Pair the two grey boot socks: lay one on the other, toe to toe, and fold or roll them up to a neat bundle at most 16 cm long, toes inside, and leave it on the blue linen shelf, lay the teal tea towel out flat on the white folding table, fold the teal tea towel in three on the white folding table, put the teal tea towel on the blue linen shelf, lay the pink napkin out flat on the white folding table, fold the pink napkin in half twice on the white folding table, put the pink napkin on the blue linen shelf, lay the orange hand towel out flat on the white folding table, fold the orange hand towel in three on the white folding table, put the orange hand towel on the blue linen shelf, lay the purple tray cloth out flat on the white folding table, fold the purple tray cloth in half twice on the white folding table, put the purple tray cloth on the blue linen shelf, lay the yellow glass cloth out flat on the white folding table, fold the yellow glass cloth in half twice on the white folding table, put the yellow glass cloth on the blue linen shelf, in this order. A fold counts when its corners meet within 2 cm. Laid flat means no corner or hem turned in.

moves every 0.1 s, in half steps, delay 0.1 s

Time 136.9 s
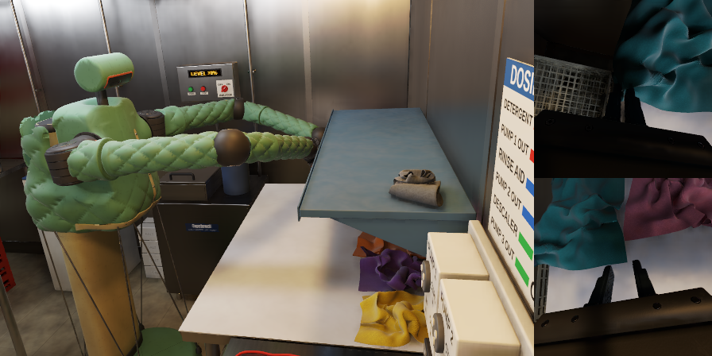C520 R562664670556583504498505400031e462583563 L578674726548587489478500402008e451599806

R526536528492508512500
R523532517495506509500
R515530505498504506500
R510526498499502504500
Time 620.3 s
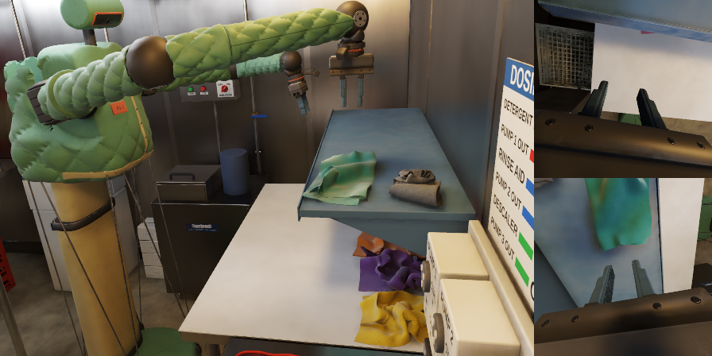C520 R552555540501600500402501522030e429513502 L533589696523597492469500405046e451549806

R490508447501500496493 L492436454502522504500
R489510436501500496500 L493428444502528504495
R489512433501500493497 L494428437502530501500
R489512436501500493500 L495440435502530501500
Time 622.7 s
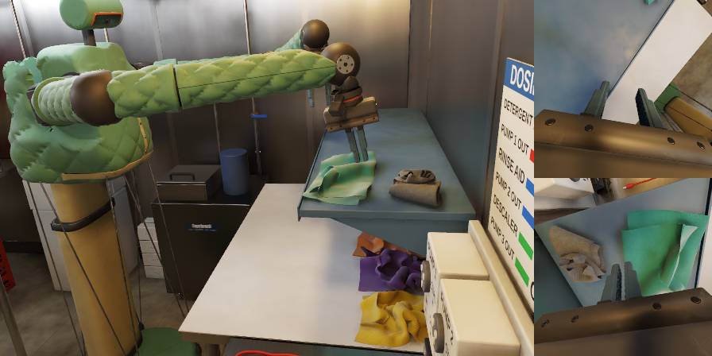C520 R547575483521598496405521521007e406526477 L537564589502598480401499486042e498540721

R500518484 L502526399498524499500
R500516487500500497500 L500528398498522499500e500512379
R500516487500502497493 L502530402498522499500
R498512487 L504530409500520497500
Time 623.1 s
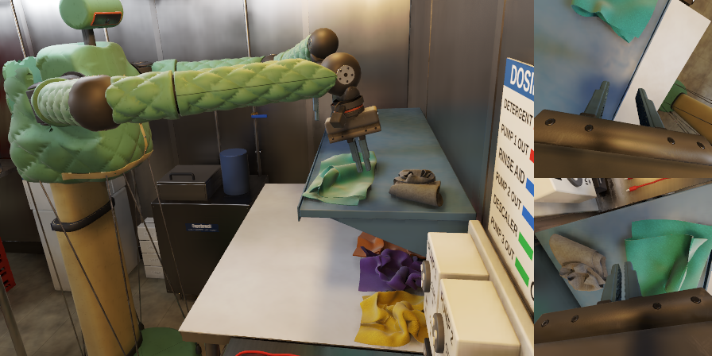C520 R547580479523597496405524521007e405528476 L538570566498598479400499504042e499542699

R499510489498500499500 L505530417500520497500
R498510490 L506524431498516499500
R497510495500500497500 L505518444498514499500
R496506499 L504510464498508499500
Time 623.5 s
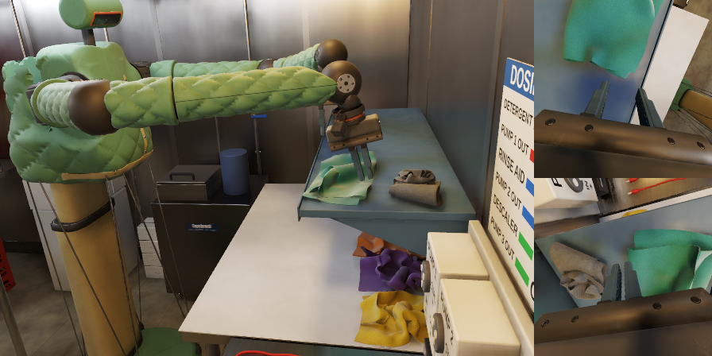C520 R548583476524597495405525521006e405529476 L539577548496598480402499518042e497544679

R499500502498500499500 L501506477498506499500e487502444
R499498504 L499500492
hold
hold
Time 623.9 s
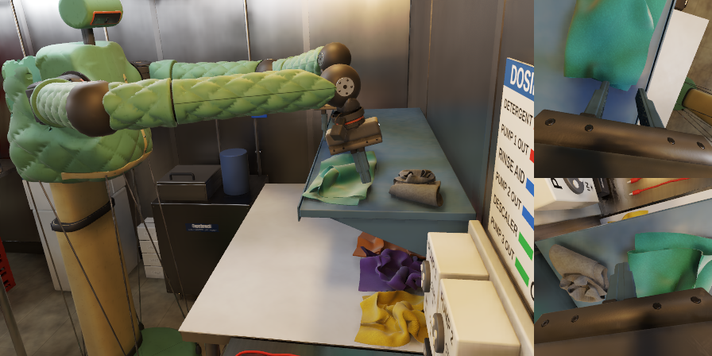C520 R547585475525597495406526521000e404530475 L540578543495598479402500522042e496544673

hold
hold
hold
R499494504
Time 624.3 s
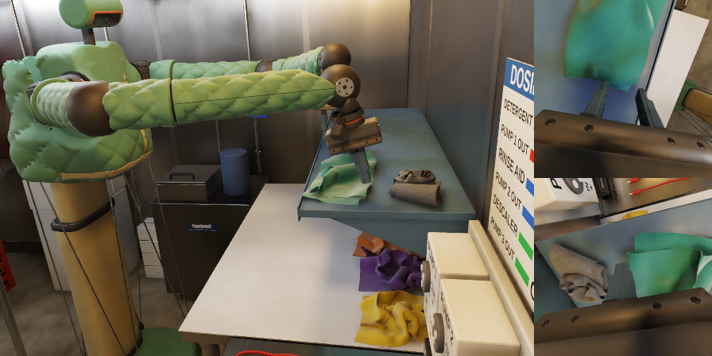C520 R547585475525597495406526521000e404530475 L540578543495598479402500522042e496544673

R501494508 L499496507
hold
hold
hold
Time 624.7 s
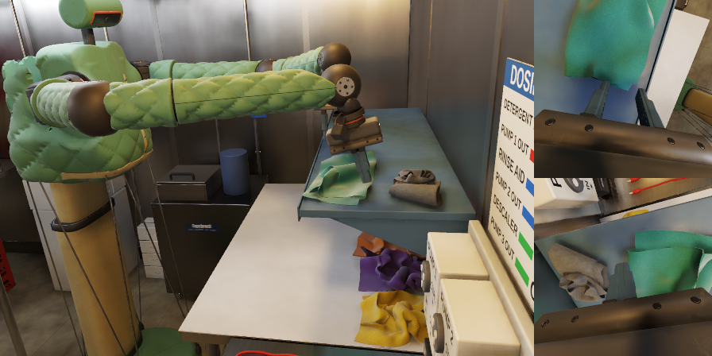C520 R548584476525597495406526521000e405530475 L540578544496598479402500522042e496544673

hold
hold
hold
hold
hold
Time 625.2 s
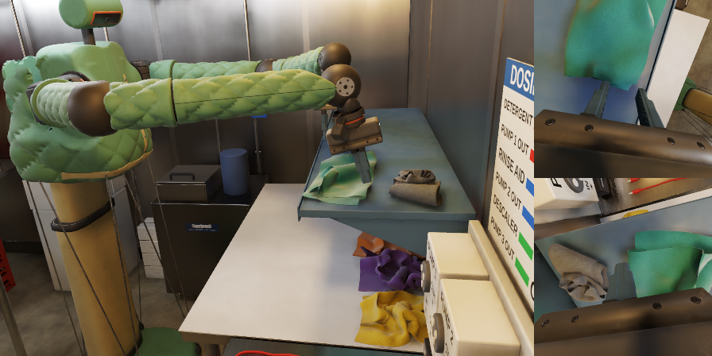C520 R548584476525597495406526521000e405530475 L540578544496598479402500522042e496544673

hold
R497496503 L496502499500500500503
R497500503 L495506493
R496506505 L493514486500500500495
R496512505 L494518482
R496512505 L495522485
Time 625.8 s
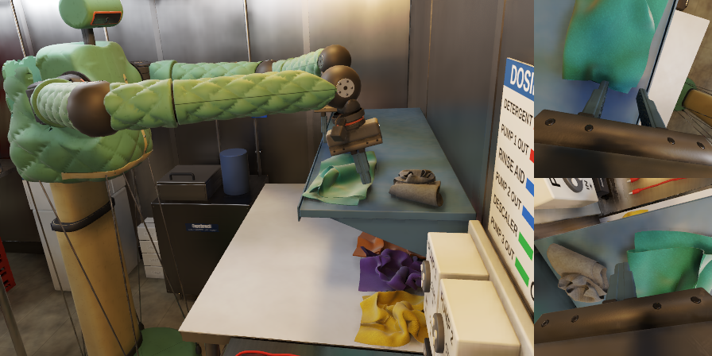C520 R548585476525597495406526521000e405530475 L540580542495598480402500522042e495545671

R496512505 L495520490
R495512506 L495522493
R495514506 L495522496
R496512505 L496520499
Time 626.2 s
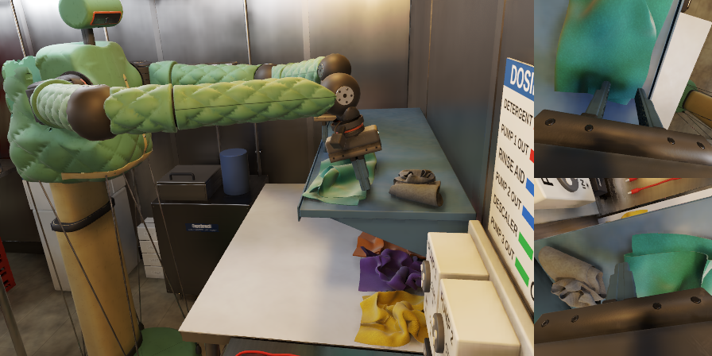C520 R547589476525597495406525521000e404532475 L539586538495598480402500522040e494548668

R497508503 L496514499
R497502503 L497506500
hold
hold
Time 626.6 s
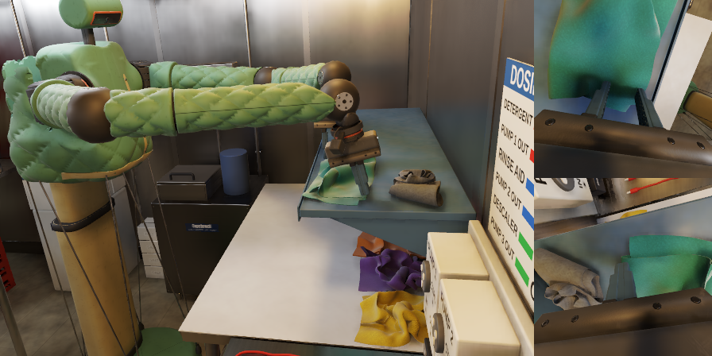C520 R547592476525597495406525521000e404533475 L539590537495598480402500522040e494550667

hold
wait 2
L498496506
hold
hold
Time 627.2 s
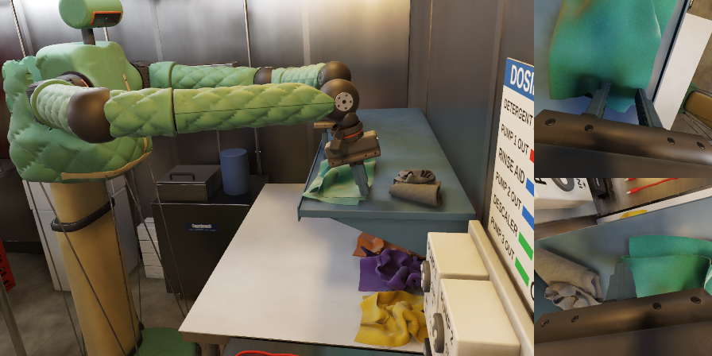C520 R547592476525597495406526521000e404533475 L539590538495598480402500522040e494550668

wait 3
R499496504
R499498504
hold
R497498503
R497498503
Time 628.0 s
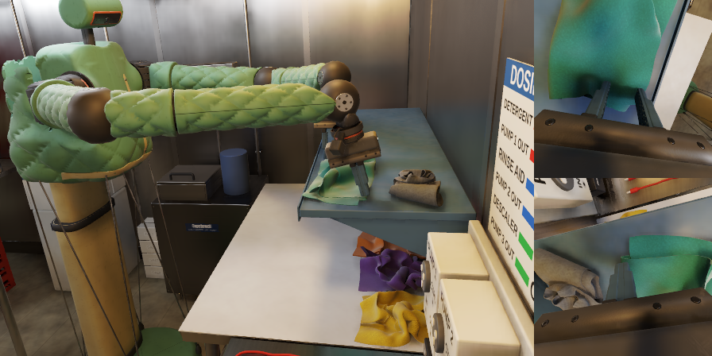C520 R547592476525597495406525521000e404533475 L539590538495598480402500522040e494550668

R499498504
R499498504
hold
hold
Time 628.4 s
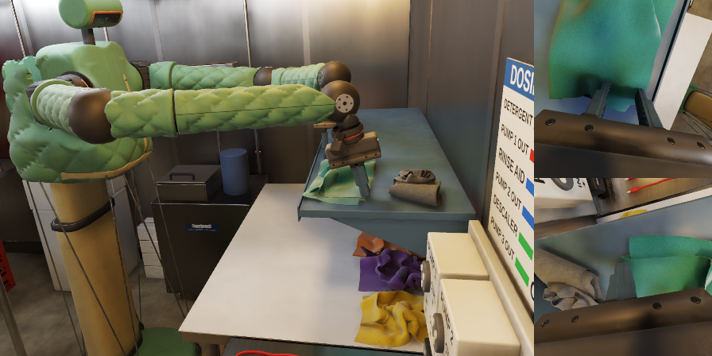C520 R547593476525597495406526521000e404534475 L539590538495598480402500522040e494550668

hold
R497496503
L497498503
R497498503 L497500503
L499502502
L499502502
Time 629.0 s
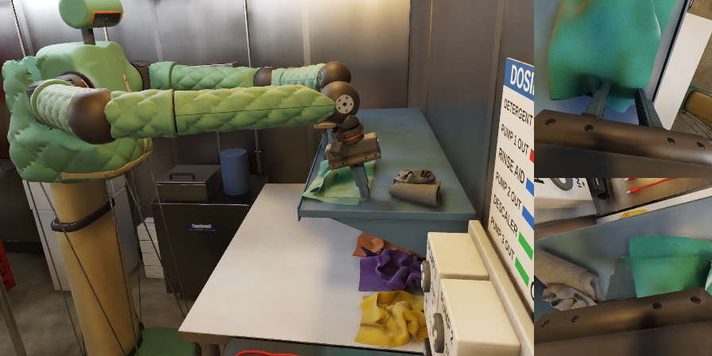C520 R547593476525597495406526521000e404534475 L539590538495598480402500522040e494550668

R500498503 L497502503
L497502503
hold
L497498503500502500492
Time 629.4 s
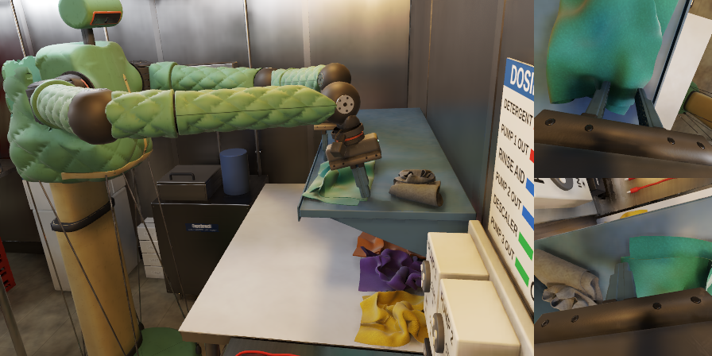C520 R547593476525597495406526521000e405534475 L539591537495598480402500522040e494551667

L497500503
hold
L497500503
L497498503500498500497
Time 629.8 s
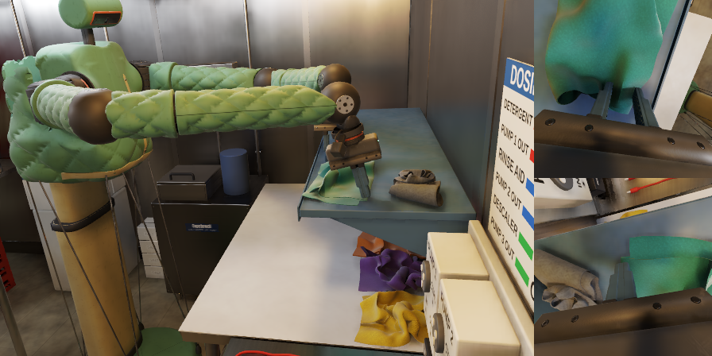C520 R547593476525597495406525521000e405534475 L539592537495598480403500523032e494551667

L497500503
L499500502500500500494
hold
L497498503499500502495
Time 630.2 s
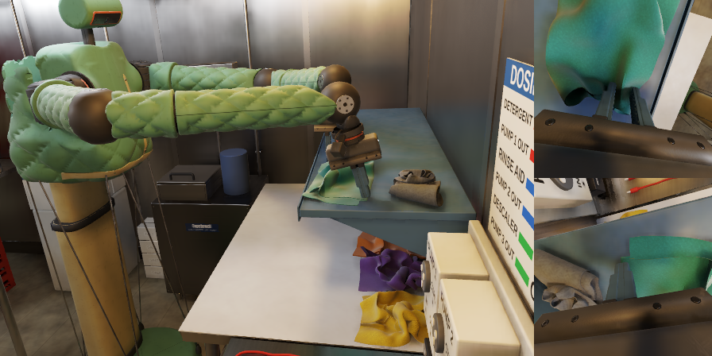C520 R547593476525597495406525521000e405534475 L539592537495598480402500522023e494551667

L497500503
L497500503500500500495
L497500503
L497502503500500500496
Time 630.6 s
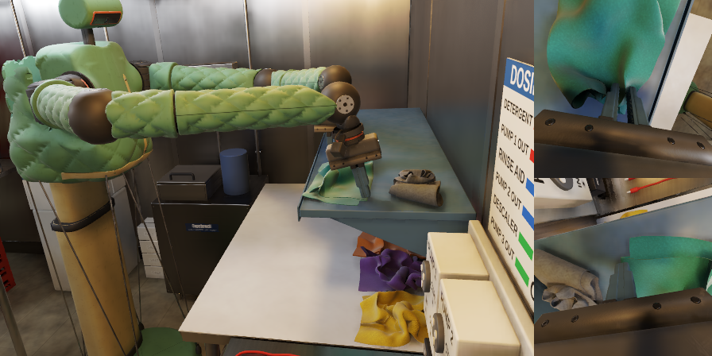C520 R548593476525597495406525521000e405534475 L539593537495598480402500522014e494552667

hold
L497500503500500500496
hold
L497502503
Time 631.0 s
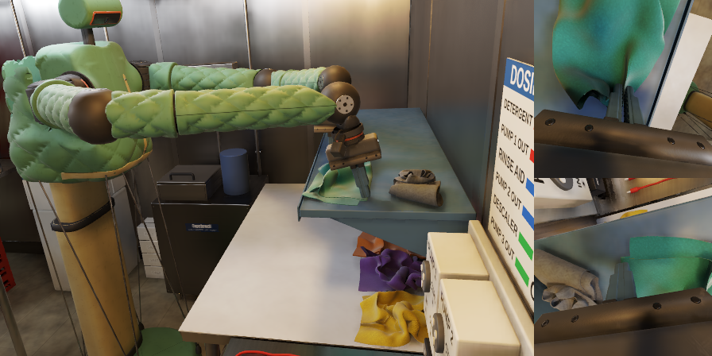C520 R547593476525597495406526521000e405534475 L539593537495598480402500522005e494552667

R497498503
hold
L497502503500500500490
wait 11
L499500504
hold
hold
hold
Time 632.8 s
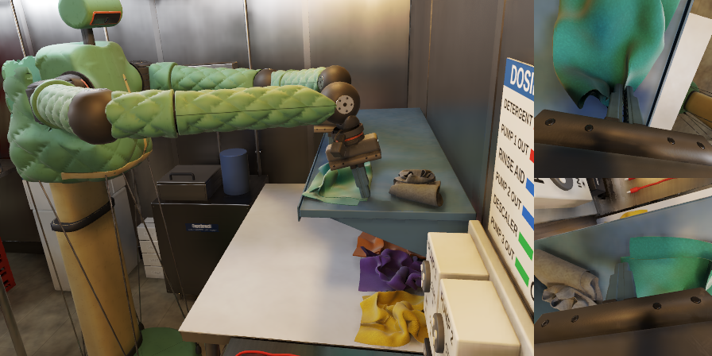C520 R547593476525597495406526521000e405534475 L539593537495598480402500522004e494552667

hold
L497502503
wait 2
L499500504
R497498500
R497498497
R495498496 L497502503
R497498495
R495498493
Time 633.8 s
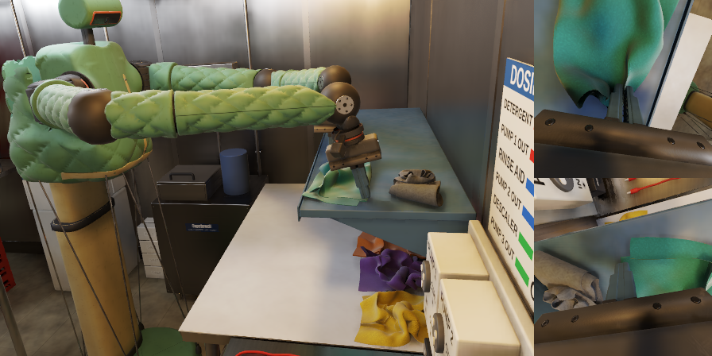C520 R547593475525597495406526521000e404534475 L539593537495598480402500522004e494552667

R497498492 L499500504
R497498492
R495498493
R495496493 L497502503
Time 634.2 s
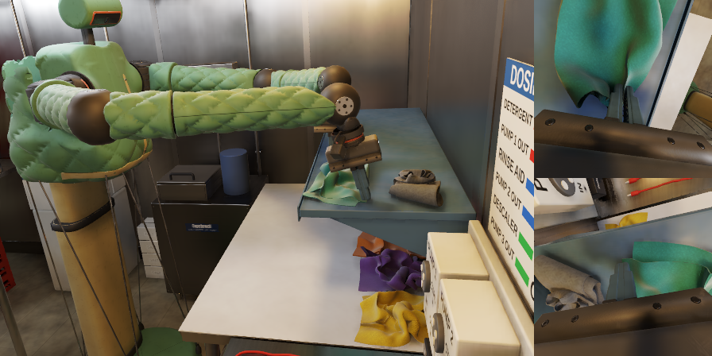C520 R547594473525597495406526521000e404534475 L539593537495598480402500522004e494552667

R497498495
R497498495 L499500504
hold
hold
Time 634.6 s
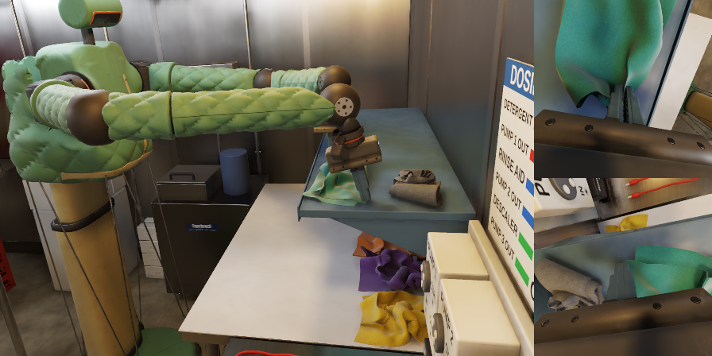C520 R547594472525597495406526521000e404535474 L539593537495598480402500522004e494552667

L497502503
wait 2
L499500504
hold
L499500504500500500515
L499500504500500500504
L500500503500500500510
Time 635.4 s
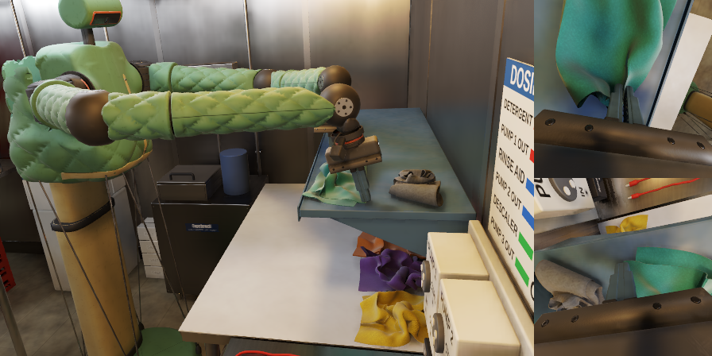C520 R546594471525597495406526521000e404535474 L539593537495598480403500522004e494552667

hold
hold
hold
L499498504500500500508
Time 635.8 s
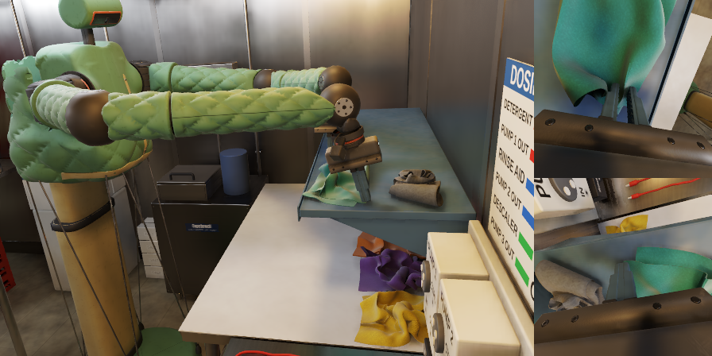C520 R547594471525597495406525521000e404535474 L539593537495598480403500522014e494552666

hold
L499500504500500500507
hold
L500498503500500500508
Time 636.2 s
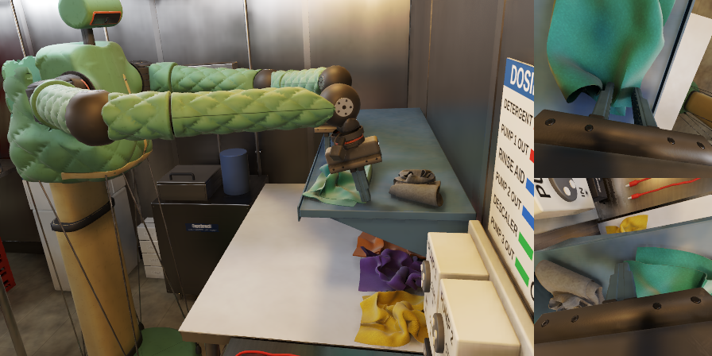C520 R546594471525597495406526521000e404535474 L539593537495598480403500522029e494552666

hold
L499500502500500500507
hold
L499498504
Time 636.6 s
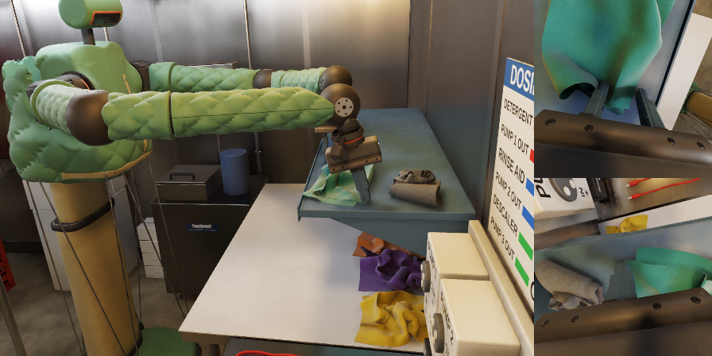C520 R546594471525597495406526521000e404535474 L539593537495598480403500522044e494552666

hold
hold
hold
R497486500 L499488504
R496474502 L499476504
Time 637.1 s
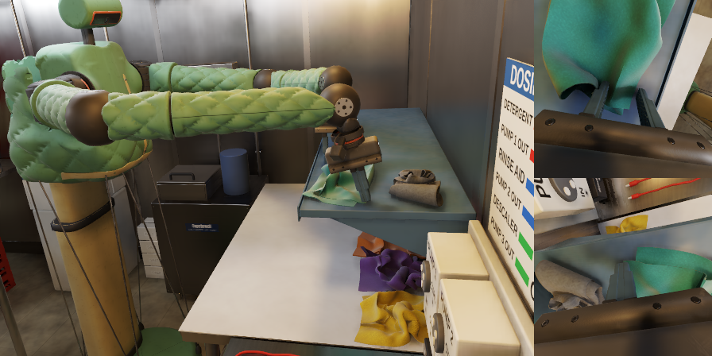C520 R546593471525597495406525521000e404535474 L540593537495598480403500522044e494552666

R496462505 L499464504
R495454509500498500514 L496456507
R489450517499498504508 L500446513503500500500
R482448524501500508516 L506440518506500500500
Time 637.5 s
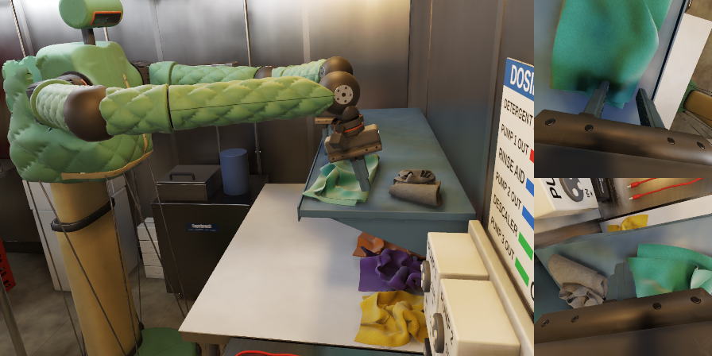C520 R546586471525597495405525521000e403532474 L540586537495598480403500522044e494549666

R478448532502500513500 L513440522508500499500
R473452535504500514520 L518442526511500496500
R470454538503500515500 L519444524511500496500
R470456535501500514504 L517450520510498498500
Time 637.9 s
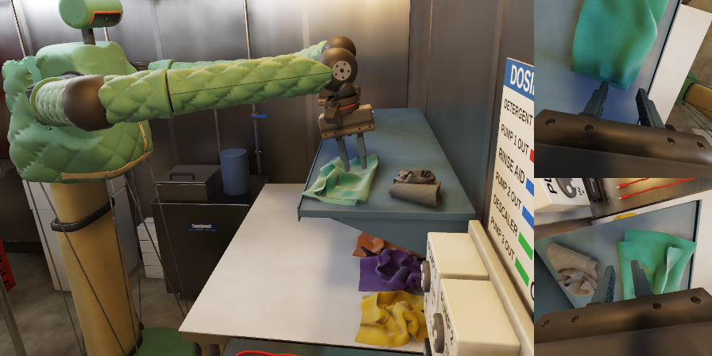C520 R541576477516599497404516521026e403527475 L544573542497599487403500522044e494541665

R477468527501500511500 L513462516508498499500e484470454
R483476520502500507500 L508474515507500498500
R490486512502500504500
hold
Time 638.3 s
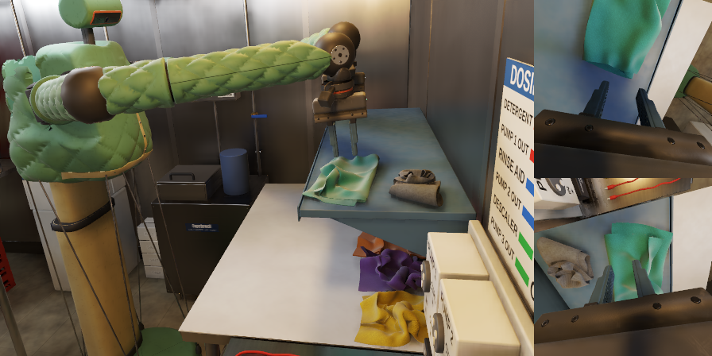C520 R537570482509600498403509521030e403523475 L546566544498600493402500522044e493534663

L499498504
hold
hold
hold
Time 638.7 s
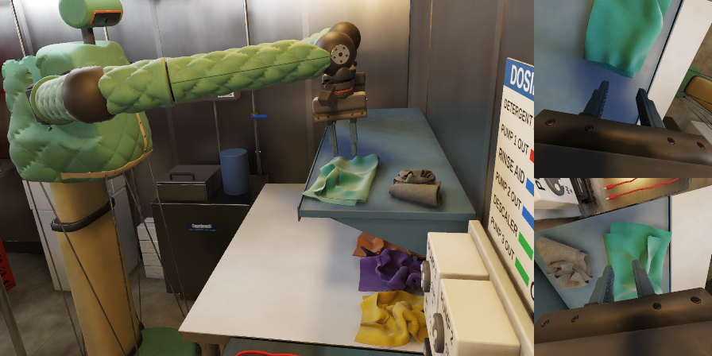C520 R537570482508600498403509521030e404523476 L547567545498600493402500522044e493534663

L495496503
hold
hold
hold
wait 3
